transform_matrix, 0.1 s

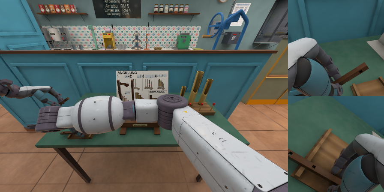R 628 359 30, 0 0 -100, 100 4 0, 27, tips 21 34 153, 30 82 155, 6 82 154. L 736 527 154, 0 -52 -85, -100 -1 0, 5, tips 21 -46 153, 29 -71 154, 6 -71 154. Base. Head 0 33. Camera 265 0 516, 84 0 -55, 0 -100 0
right matrix: -0.042 0.999 -0.002 0.628 0.999 0.042 -0.003 0.359 -0.002 -0.003 -1.000 0.030; gripper: 0.027; thumb: 0.021 0.034 0.153; index: 0.030 0.082 0.155; middle: 0.006 0.082 0.154
left matrix: 0.006 -1.000 0.003 0.736 -0.852 -0.007 -0.524 0.527 0.524 0.000 -0.852 0.154; gripper: 0.005; thumb: 0.021 -0.046 0.153; index: 0.029 -0.071 0.154; middle: 0.006 -0.071 0.154
base: 0.000 0.000 0.000
head: 0.001 0.578

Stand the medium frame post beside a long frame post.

right matrix: -0.042 0.999 -0.002 0.628 0.999 0.042 -0.003 0.359 -0.002 -0.002 -1.000 0.031; index: 0.030 0.080 0.154
left matrix: 0.006 -1.000 0.004 0.736 -0.852 -0.007 -0.524 0.527 0.524 0.000 -0.852 0.154; gripper: 0.000; thumb: 0.023 -0.062 0.147; index: 0.029 -0.060 0.150; middle: 0.007 -0.065 0.152
